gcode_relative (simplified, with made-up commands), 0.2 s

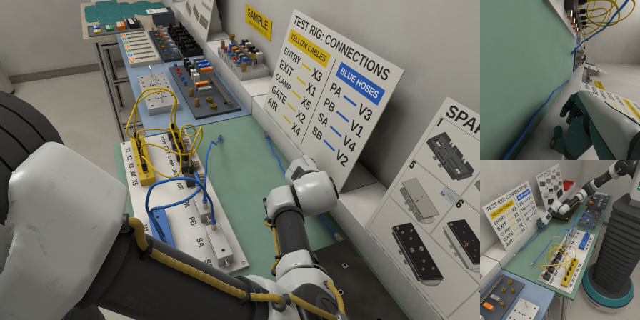R 448 -568 896, 45 -62 -64, 81 59 0, 9, tips 18 30 107, 18 64 108, 6 43 74, -10 40 66, -21 39 59. Base. Camera -151 -354 1480, 77 -4 -64, -5 -100 0

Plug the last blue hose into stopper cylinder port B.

G91 G1 X-2.4 Y6.7 Z-19.7 A0.0 B0.0 C0.0 S9.2
